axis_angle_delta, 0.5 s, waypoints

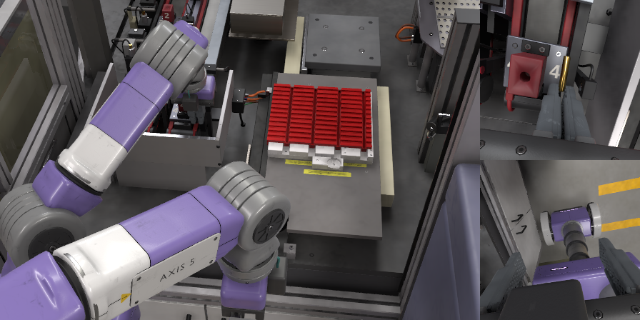R 360 50 332, 0 0 -100, 0 -100 0, 94. L 164 692 44, 0 16 -99, 100 0 0, 7. Camera 414 -340 1061, -10 66 -74, 99 12 -2

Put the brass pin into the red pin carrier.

left position: 0.6 -0.8 5.1; rotation: -0.08 -0.01 -1.00 7.4; gripper: 0.3
